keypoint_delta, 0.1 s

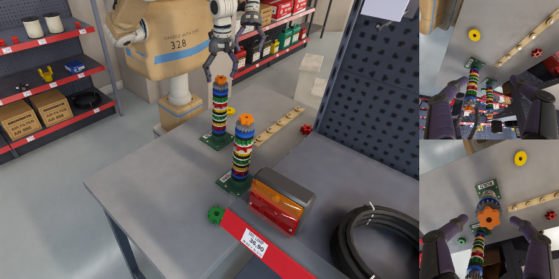R 44 451 891, 1 100 0, 91 -1 42, 75, tips 0 -46 146, 0 45 147. L 175 447 1146, -5 88 -47, 99 0 -10, 74, tips 0 46 146, 0 -45 147. Base. Camera 754, 0 65 76, 100 -1 0

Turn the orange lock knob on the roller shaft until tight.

R499479500496500497504500501t500500500i500500500 L500500500t500500500i500500500
